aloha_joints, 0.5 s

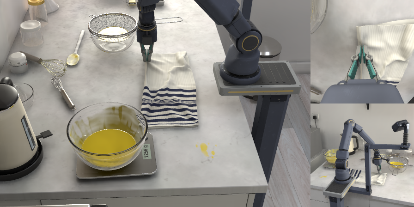R joints -8 38 -49 122 41 33 22, 409 -212 32, 0 -14 -99, -100 0 0, 3. Camera 441 1156 879, -4 -79 -62, -100 4 0
[-0.147, 0.672, -0.852, 2.127, 0.723, 0.577, 0.387, 0.03]

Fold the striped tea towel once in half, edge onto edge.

[-0.126, 0.684, -0.834, 2.122, 0.737, 0.566, 0.373, 0.17]
